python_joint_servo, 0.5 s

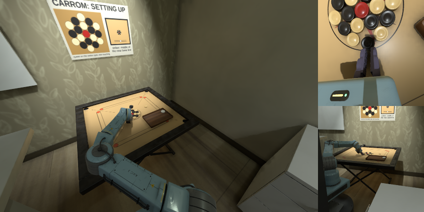R joints -52 80 -82 82 -76 -56 -2, 749 129 519, 58 -18 -80, -29 -96 0, 9. Torso joints 121. Base. Camera 22 152 1127, 77 -30 -56, -36 -93 0
arm.servo_j([-0.900, 1.394, -1.438, 1.438, -1.332, -0.972, -0.034])
arm.gripper.move(0.009)
torso.move(0.121)
base.move(0.000, 0.000, 0.000)

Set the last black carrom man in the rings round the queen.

arm.servo_j([-0.864, 1.404, -1.455, 1.380, -1.332, -1.000, 0.001])
arm.gripper.move(0.010)
